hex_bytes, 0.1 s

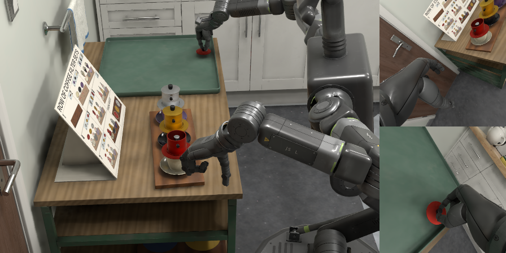R 33 1055 2187, 0 100 0, -58 0 81, 3, tips 15 32 124, 16 57 126, 6 44 64, -10 41 57, -22 41 52. L 23 858 1074, 0 100 0, 87 0 -50, 80, tips 15 1 125, 24 -95 126, 6 -94 125, -10 -40 66, -21 -39 60. Base. Camera 1099, -1 56 83, 100 2 0

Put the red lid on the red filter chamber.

89F75675A7FE8007D0FF4800800800800800800800800800800800800800800800800800800800800800287800800800800800800800800800800800800800800800800800800
